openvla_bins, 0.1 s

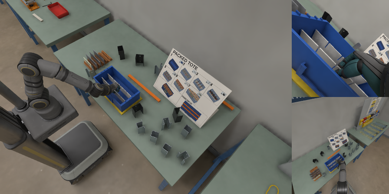R -199 -35 1166, 1 42 91, 69 -66 30, 0, tips 13 34 105, 16 45 105, 4 45 105. Base. Camera 1031, 0 -52 -85

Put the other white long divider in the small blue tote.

128 128 128 128 128 128 4 128 127 128 128 129 128 128 128 128 128 128 128
